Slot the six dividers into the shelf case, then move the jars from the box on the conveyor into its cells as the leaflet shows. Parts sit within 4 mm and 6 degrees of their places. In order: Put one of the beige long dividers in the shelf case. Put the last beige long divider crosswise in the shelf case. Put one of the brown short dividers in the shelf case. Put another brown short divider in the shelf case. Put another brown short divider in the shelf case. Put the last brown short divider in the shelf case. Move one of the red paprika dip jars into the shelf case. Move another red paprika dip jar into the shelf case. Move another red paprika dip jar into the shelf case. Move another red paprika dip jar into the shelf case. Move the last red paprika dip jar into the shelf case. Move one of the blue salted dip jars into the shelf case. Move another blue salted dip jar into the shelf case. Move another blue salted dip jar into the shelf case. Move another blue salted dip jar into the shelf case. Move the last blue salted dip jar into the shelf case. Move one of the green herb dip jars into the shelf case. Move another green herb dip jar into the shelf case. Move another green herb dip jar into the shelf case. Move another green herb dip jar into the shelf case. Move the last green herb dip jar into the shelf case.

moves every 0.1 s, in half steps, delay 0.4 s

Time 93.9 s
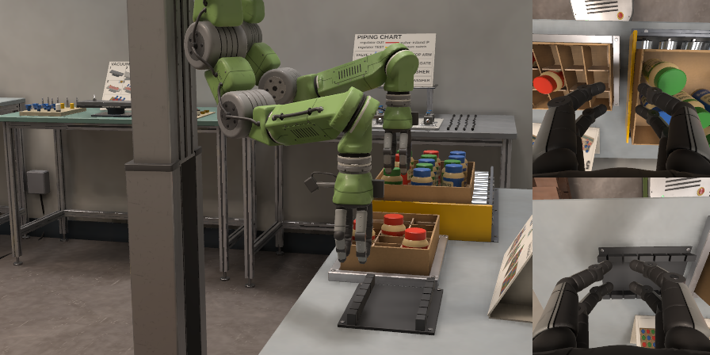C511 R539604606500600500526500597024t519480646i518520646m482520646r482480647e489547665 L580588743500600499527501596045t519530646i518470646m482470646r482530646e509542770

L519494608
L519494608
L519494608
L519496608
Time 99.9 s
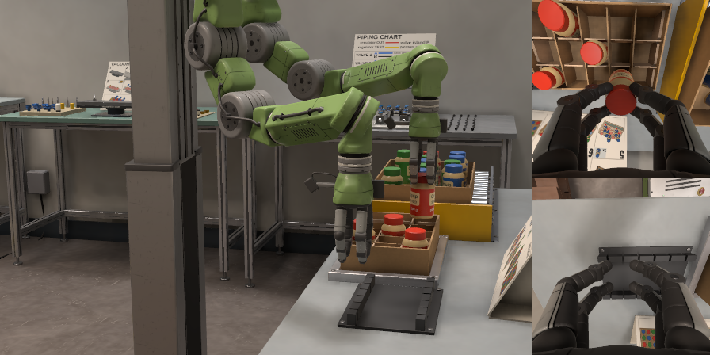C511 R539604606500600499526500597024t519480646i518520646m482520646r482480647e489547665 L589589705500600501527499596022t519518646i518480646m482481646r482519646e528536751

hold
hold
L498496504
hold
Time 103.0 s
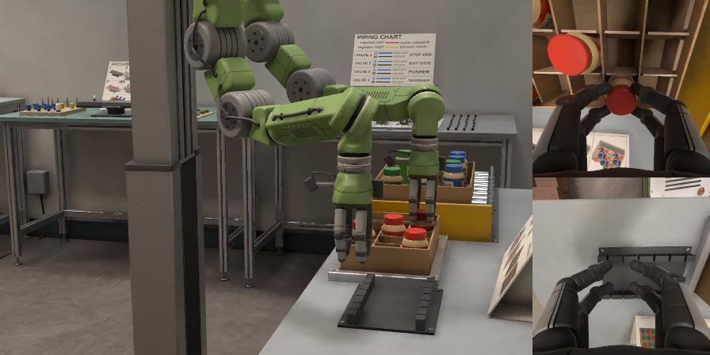C511 R539604606500600499526500597024t519480646i518520646m482520646r482480647e489547665 L589610705500600500527500596025t520520646i518479646m482479646r482520647e527541751

L511432560t500504500i500496500m500496500r500504500
L517440582
L521454596
L523462604
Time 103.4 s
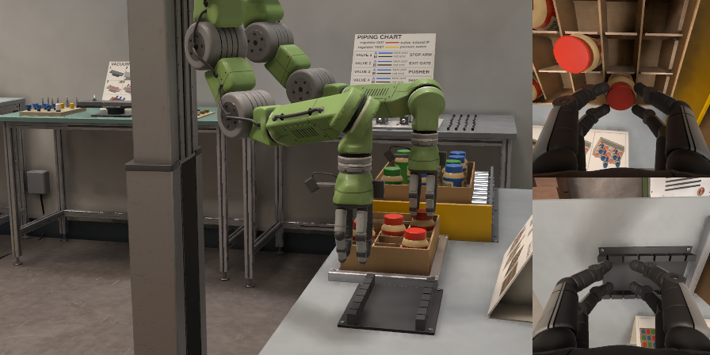C511 R539604606500600500526500597024t519480646i518520646m482520646r482480647e489547665 L589606706500600500527500596037t519526646i518474646m482474646r482526647e527541752

L523468604
L523474606502498500500
L523480608
L523486608
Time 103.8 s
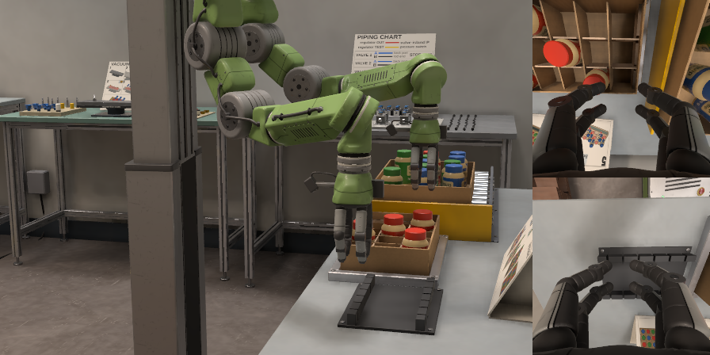C511 R539604606500600500526500597024t519480646i518520646m482520646r482480647e489547665 L593593722500600499527501596045t519531646i518470646m482470646r482530647e525540759

L523490608
L523494610
L525494610
L525494608
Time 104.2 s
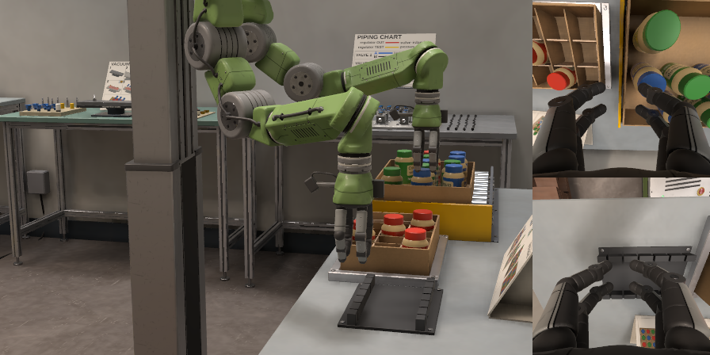C511 R539604606500600500526500597024t519480646i518520646m482520646r482480647e489547665 L598588745501600499527501596045t519531646i518470646m482470646r482530647e525538767

L523496606
L523496608
L523494608
L523494608e531476538
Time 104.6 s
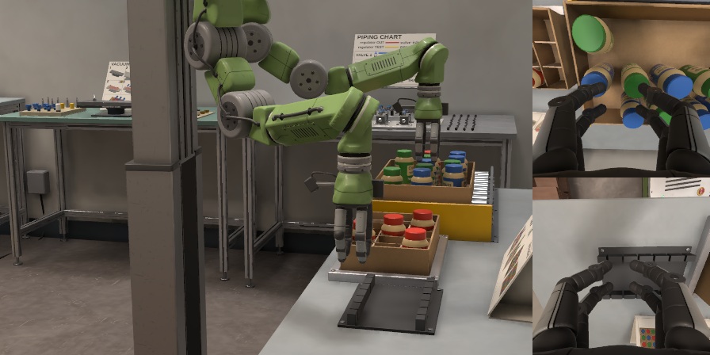C511 R539604606500600500526500597024t519480646i518520646m482520646r482480647e489547665 L604586768500600499527501596045t519531646i518470646m482470646r482530647e528537773

L523494608
L523494606
L523496602
L519500588
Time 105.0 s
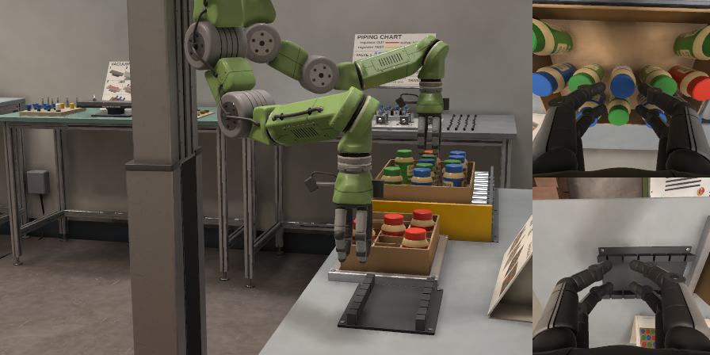C511 R539604606500600499526500597024t519480646i518520646m482520646r482480647e489547665 L609585792500600499527501596045t519531646i518470646m482470646r482530647e534534781

L513504570
L507508542
L502510516
L500506502
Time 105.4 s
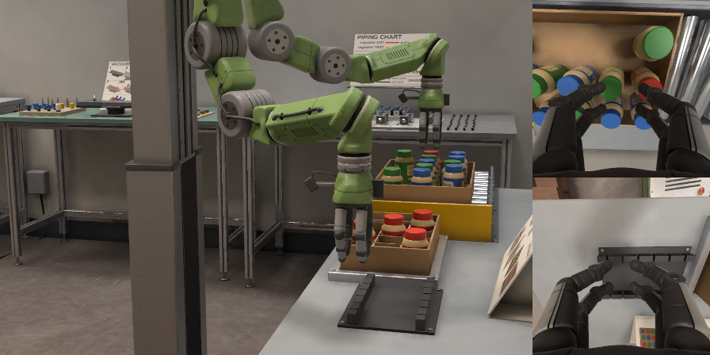C511 R539604606500600499526500597024t519480646i518520646m482520646r482480647e489547665 L614585815500600499527501596045t519531646i518470646m482470646r482530647e542528791

hold
L498498498
hold
hold
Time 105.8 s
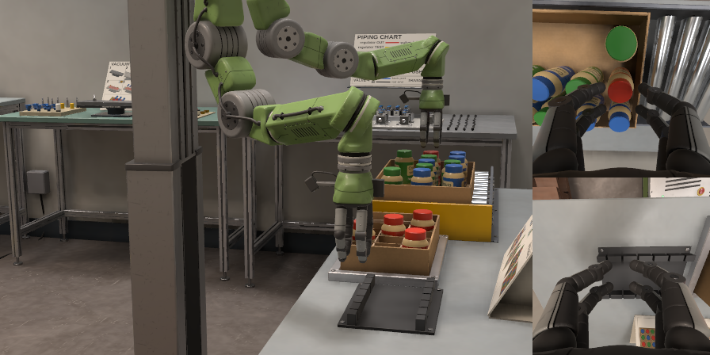C511 R539604606500600499526501597024t519480646i518520646m482520646r482480647e489547665 L617587826500600499527501596045t519531646i518470646m482470646r482530647e546526796

hold
hold
L498498498
hold
hold
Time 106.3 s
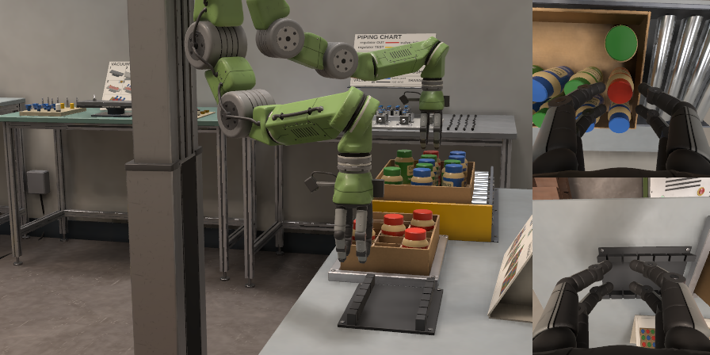C511 R539604606500600499526501597024t519480646i518520646m482520646r482480647e489547665 L617587826500600500527500596045t519531646i518470646m482470646r482530647e545526796

hold
L496514498t499496501i500505501m500504501r500495500
L496530496
L498534496t500496500i500505500m500505500r500495500
L498528498t500495500i500506500m500506500r500495500
L498516500t500495500i500506500m500506500r500495500
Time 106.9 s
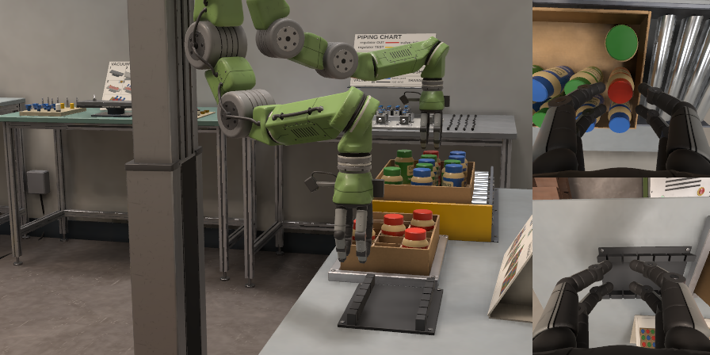C511 R539604606500600499526501597024t519480646i518520646m482520646r482480647e489547665 L617587826500600500527500596045t519531646i518470646m482470646r482530647e545526796

Lt500495500i500506500m500506500r500495500
Lt500495500i500506500m500506500r500495500
Lt500499499i500502499m500502499r500499499
Lt500490497i500515494m500514495r500485495
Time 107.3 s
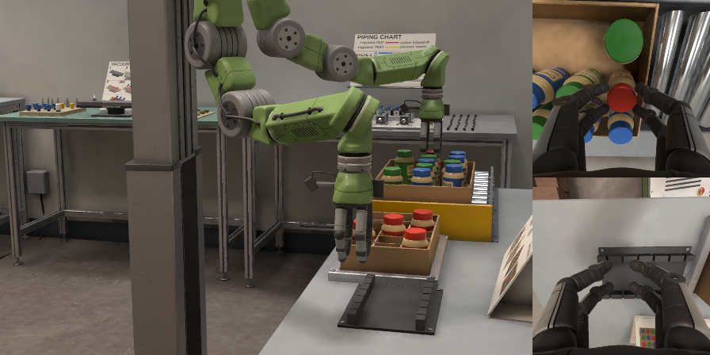C511 R539604606500600499526501597024t519480646i518520646m482520646r482480647e489547665 L617594825500600500527500596034t518526647i518476647m482475647r482525647e545528795

Lt500481492i500528487m500527488r500472488
L498496500t500474488i500536481m500535482r500464482
L498476500
L498450500t499482493i500528488m500525489r500474489
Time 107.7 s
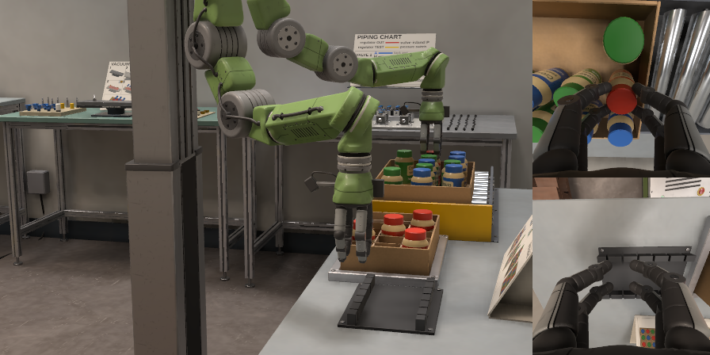C511 R539604606500600499526501597024t519480646i518520646m482520646r482480647e489547665 L617594825500600500527500596028t518522647i518479647m482479647r482522647e545529796

L496420498t499483493i500527488
L496398496t499481492i500531486m500528487r500471487
L494398482t499478490i500534483m500531484r500468484
L490414464t499477490i500535482m500532483r500467483
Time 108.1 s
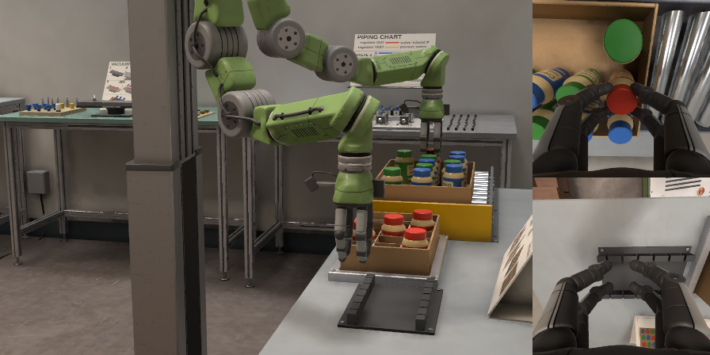C511 R539604606500600499526501597024t519480646i518520646m482520646r482480647e489547665 L617592825500600500527500596023t519519646i518481646m482482646r482519646e545528795

L485444434
L477472406
L469490394
L465494392
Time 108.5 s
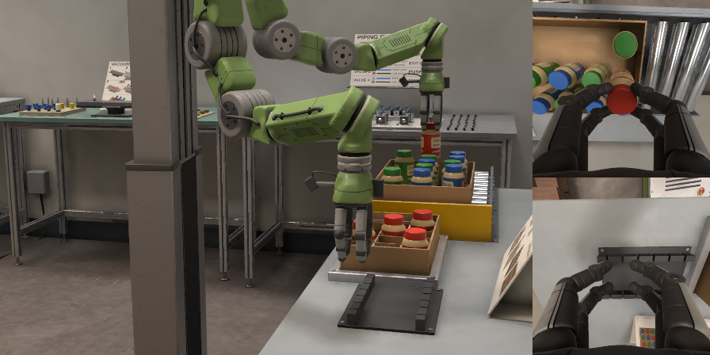C511 R539604606500600499526501597024t519480646i518520646m482520646r482480647e489547665 L616572822501600500527499596023t519519646i518481646m482482646r482519646e545523795

L461494393
L459494395
L455494397e458500463
L453496399e454492467
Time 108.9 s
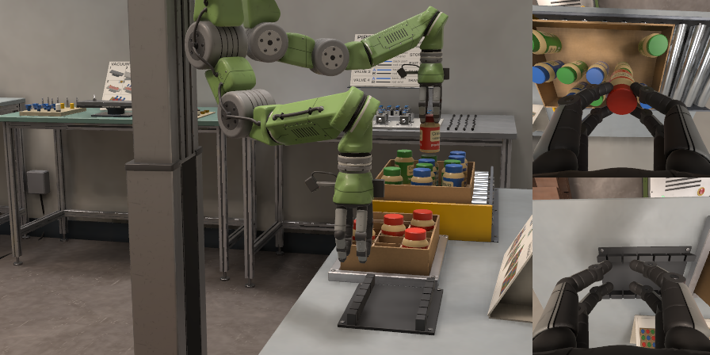C511 R539604606500600499526501597024t519480646i518520646m482520646r482480647e489547665 L612567806501600501527499596023t520519646i518481646m482482646r482519646e539524786

L449496401e454492471
L445494403e454492475
L441496405e454496479
L437502407
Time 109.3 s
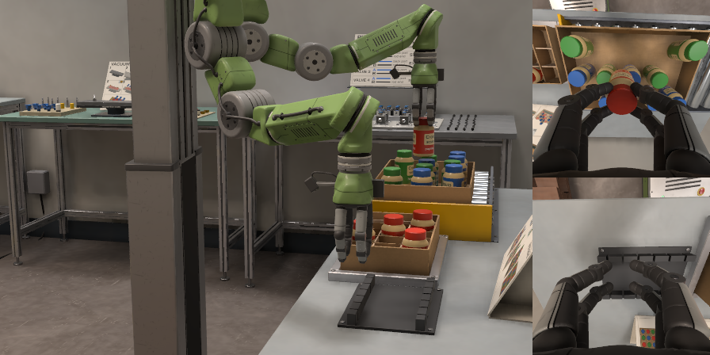C511 R539604606500600499526501597024t519480646i518520646m482520646r482480647e489547665 L602566780501600501527499596023t520519646i518481646m482482646r482519646e529526777

L435512409
L435524413
L435538421e460522495
L437552427e462522499
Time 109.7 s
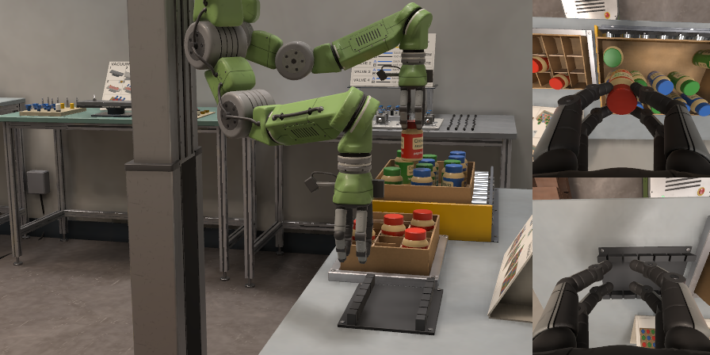C511 R539604606500600499526501597024t519480646i518520646m482520646r482480647e489547665 L590565759501600501527499596023t520519646i518481646m482482646r482519646e518525772

Re500502500 L439562435i501535482m501532484r501467483e468534504
L441566441i501535482m501532484r501467483
L451562453i501535482m501532484r501467483
L464554468i501535482m501532484r501467483
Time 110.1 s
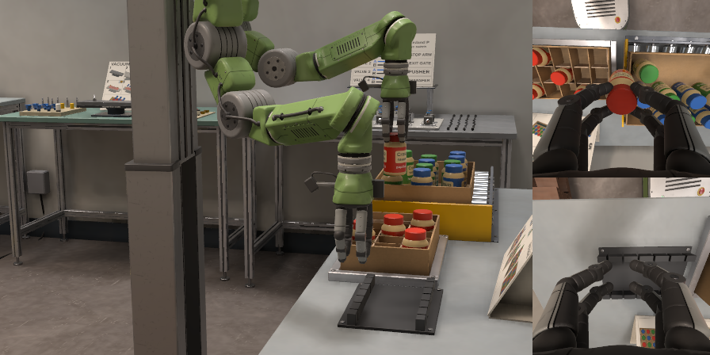C511 R539604606500600499526501597024t519480646i518520646m482520646r482480647e489547665 L577572741501600501527499596023t520519646i518481646m482482646r482519646e509529770

L478538482i501535482m501531484r501467483
L490522494i502535482m502531484r502467483
L496510500i502535482m502531484r502467483
Lt498477490i502535482m502531484r502467483
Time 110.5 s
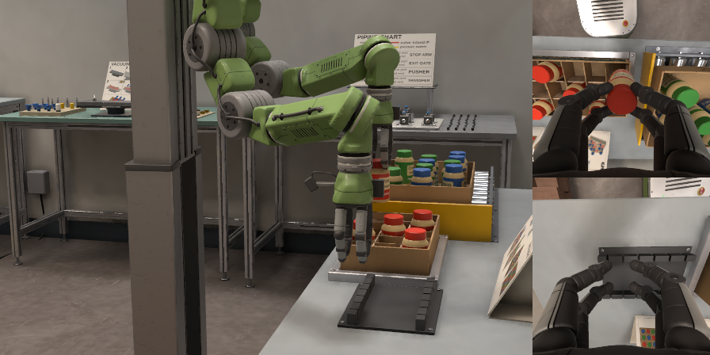C511 R539604606500600499526501597024t519480646i518520646m482520646r482480647e489547665 L566584730500600501527499596023t520519646i518481646m482483646r482519646e503537771

Li502535482m502531484r502467483
Li502535482m502531484r502467483
Li502535482m502531484r502467483
Li502535482m502531484r502467483
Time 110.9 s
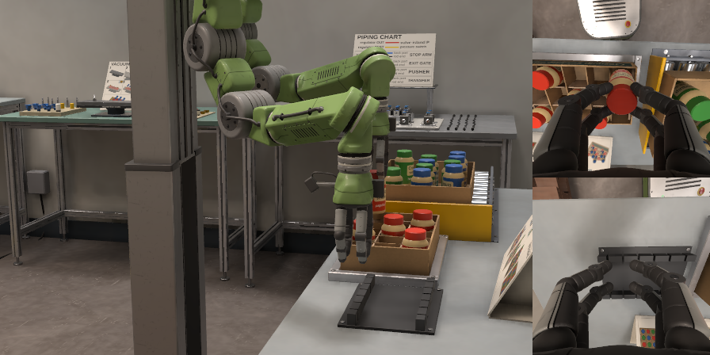C511 R539604606500600499526500597024t519480646i518520646m482520646r482480647e490547665 L564591727500600500527500596023t520519646i518481646m482483646r482519646e501540771

Li502535482m502531484r502467483
L498498504i502535482m502531484r502467483
Li502535482m502531484r502467483
Li502535482m502531484r502467483
Li502535482m502531484r502467483
Li502535482m502531484r502467483
L500506500i502535482m502531484r502467483
L500518500i502535482m502531484r502467483
L500528500500502500500i502535482m502531484r502467483
L500532502i502535482m502531484r502467483
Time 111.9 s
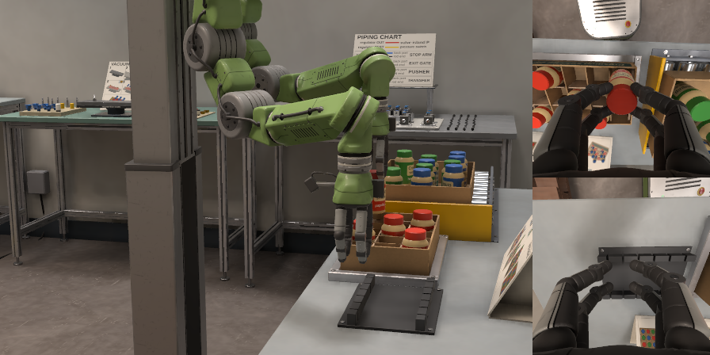C511 R539604606500600499526500597024t519480646i518520646m482520646r482480647e489547665 L564591728500600500527500596023t519519646i518481646m482483646r482519646e501540771

L498538502i502535482m502531484r502467483
L498548502i502535482m502531484r502467483
L498552502i503535482m503531484r503467483
L498552502i503535482m503531484r503467483
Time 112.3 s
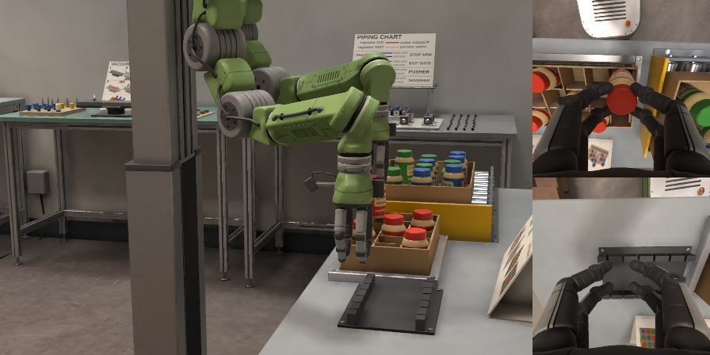C511 R539604606500600499526500597024t519480646i518520646m482520646r482480647e489547665 L564595727500600500527500596023t519519646i518481646m482483646r482519646e501541771

L498536502i503535482m503531484r503467483
L498516502i503535482m503531484r503467483
Li503535482m503531484r503467483
Li503535482m503531484r503467483
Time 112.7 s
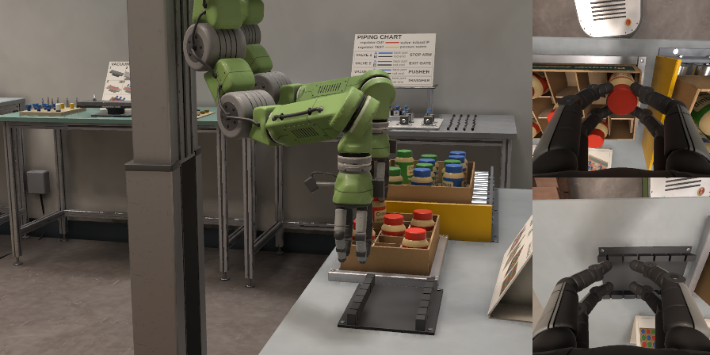C511 R539604606500600499526500597024t519480646i518520646m482520646r482480647e489547665 L564605727500600501528500596023t519519646i518481646m482483646r482519646e501545771

Li503535482m503531484r503467483
L498500502t499488495i502519493m502517493r502482493
Lt500501500i500501500m500501500r500499500
L498502502i500499500m500499500r500501500
